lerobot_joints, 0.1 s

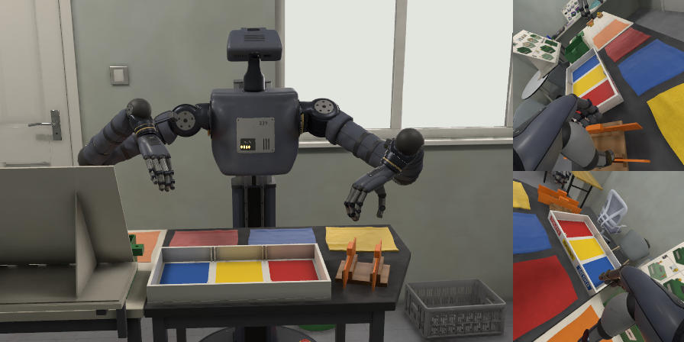R joints 8 68 20 141 85 -90 17, 361 -283 203, 0 0 -100, 87 50 0, 96, tips 15 -12 123, 21 106 124, 4 106 125, -13 107 122, -28 104 102. L joints 53 44 -26 86 92 -101 -55, 534 274 147, 0 0 -100, -8 100 0, 56, tips 15 -10 125, 21 -81 126, 4 -81 126, -12 -81 122, -28 -83 110. Torso joints 681. Base. Camera 2064 -86 661, -97 4 -25, 5 100 -1
{"right_j1.pos": 8.2, "right_j2.pos": 67.6, "right_j3.pos": 20.4, "right_j4.pos": 141.4, "right_j5.pos": 85.5, "right_j6.pos": -90.2, "right_j7.pos": 17.3, "right_grip.pos": 100, "right_thumb_x.pos": 15.0, "right_thumb_y.pos": -12.0, "right_thumb_z.pos": 123.1, "right_index_x.pos": 21.1, "right_index_y.pos": 105.7, "right_index_z.pos": 124.2, "right_middle_x.pos": 4.0, "right_middle_y.pos": 106.3, "right_middle_z.pos": 125.3, "right_ring_x.pos": -12.5, "right_ring_y.pos": 106.8, "right_ring_z.pos": 121.6, "right_little_x.pos": -28.2, "right_little_y.pos": 104.4, "right_little_z.pos": 102.2, "left_j1.pos": 52.6, "left_j2.pos": 44.2, "left_j3.pos": -26.2, "left_j4.pos": 86.1, "left_j5.pos": 91.8, "left_j6.pos": -101.1, "left_j7.pos": -54.7, "left_grip.pos": 58, "left_thumb_x.pos": 15.2, "left_thumb_y.pos": -10.3, "left_thumb_z.pos": 124.7, "left_index_x.pos": 20.8, "left_index_y.pos": -81.1, "left_index_z.pos": 125.5, "left_middle_x.pos": 4.3, "left_middle_y.pos": -81.0, "left_middle_z.pos": 125.6, "left_ring_x.pos": -12.2, "left_ring_y.pos": -81.5, "left_ring_z.pos": 121.5, "left_little_x.pos": -27.6, "left_little_y.pos": -83.4, "left_little_z.pos": 109.6, "t1.pos": 681.3, "forward.pos": 0.0, "left.pos": 0.0, "turn_left.pos": 0.0}

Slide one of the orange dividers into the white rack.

{"right_j1.pos": 8.6, "right_j2.pos": 67.8, "right_j3.pos": 20.3, "right_j4.pos": 141.3, "right_j5.pos": 85.8, "right_j6.pos": -90.2, "right_j7.pos": 17.4, "right_grip.pos": 100, "right_thumb_x.pos": 14.9, "right_thumb_y.pos": -11.9, "right_thumb_z.pos": 123.1, "right_index_x.pos": 21.1, "right_index_y.pos": 105.6, "right_index_z.pos": 124.3, "right_middle_x.pos": 3.9, "right_middle_y.pos": 106.2, "right_middle_z.pos": 125.3, "right_ring_x.pos": -12.6, "right_ring_y.pos": 106.7, "right_ring_z.pos": 121.6, "right_little_x.pos": -28.2, "right_little_y.pos": 104.3, "right_little_z.pos": 102.2, "left_j1.pos": 57.2, "left_j2.pos": 40.5, "left_j3.pos": -31.0, "left_j4.pos": 79.1, "left_j5.pos": 92.3, "left_j6.pos": -103.1, "left_j7.pos": -62.6, "left_grip.pos": 52, "left_thumb_x.pos": 15.2, "left_thumb_y.pos": -14.3, "left_thumb_z.pos": 124.7, "left_index_x.pos": 20.8, "left_index_y.pos": -78.1, "left_index_z.pos": 125.5, "left_middle_x.pos": 4.3, "left_middle_y.pos": -78.0, "left_middle_z.pos": 125.6, "left_ring_x.pos": -12.2, "left_ring_y.pos": -78.5, "left_ring_z.pos": 121.5, "left_little_x.pos": -27.7, "left_little_y.pos": -80.4, "left_little_z.pos": 109.6, "t1.pos": 679.7, "forward.pos": 0.0, "left.pos": 0.0, "turn_left.pos": 0.0}
